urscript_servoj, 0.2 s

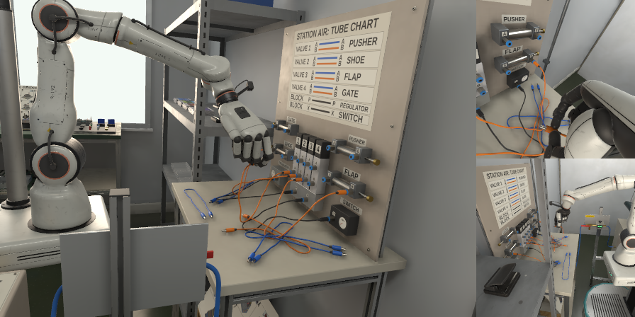R joints 12 -4 112 -50 62 73, 562 -184 1058, 20 12 -97, 16 -98 -9, 0, tips 25 53 154, 30 77 157, 9 64 89, -14 61 79, -31 59 72. Torso joints 469. Base. Camera 73 -988 1311, 46 85 -24, 88 -46 8
servoj([0.2082, -0.0641, 1.9625, -0.8659, 1.0851, 1.2679])
rq_move(255)
set_thumb([0.025, 0.053, 0.154])
set_index([0.030, 0.077, 0.157])
set_middle([0.009, 0.064, 0.089])
set_ring([-0.014, 0.061, 0.079])
set_little([-0.031, 0.059, 0.072])
set_torso([0.469])
set_base([0.000, 0.000, 0.0000])

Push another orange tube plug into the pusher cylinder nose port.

servoj([0.2746, 0.0750, 1.7694, -0.8468, 1.1669, 1.2104])
set_thumb([0.027, 0.068, 0.147])
set_index([0.029, 0.064, 0.149])
set_ring([-0.015, 0.061, 0.079])
set_little([-0.030, 0.059, 0.072])
set_base([0.000, 0.000, -0.0001])
